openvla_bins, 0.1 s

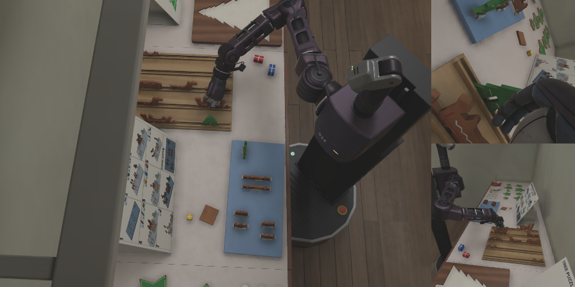R -17 -163 1579, -41 32 85, -2 93 -36, 19, tips 12 24 104, 19 55 105, 5 55 105, -8 34 56, -18 33 50. Base. Camera 1485, 0 -37 -93

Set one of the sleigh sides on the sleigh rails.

128 129 131 128 128 128 60 128 128 128 128 128 128 128 128 128 128 128 128 128 128 128 128 128 128
